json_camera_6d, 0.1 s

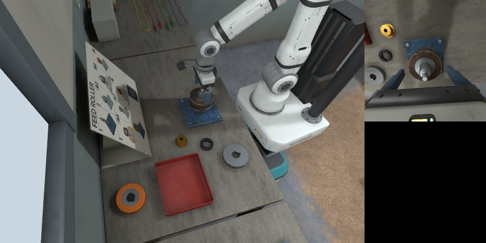R 79 -123 904, 0 57 82, -26 -79 55, 110. Base. Camera 806, 1 -57 -82
{"arm": {"position": [0.079, -0.123, 0.904], "rotation": [-0.967, 0.209, -0.149, -0.256, -0.795, 0.550], "gripper": 0.110}, "base": [0.000, 0.000, 0.000]}

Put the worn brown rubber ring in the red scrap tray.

{"arm": {"position": [0.079, -0.108, 0.924], "rotation": [-0.967, 0.207, -0.150, -0.256, -0.795, 0.550], "gripper": 0.110}, "base": [0.000, 0.000, 0.000]}
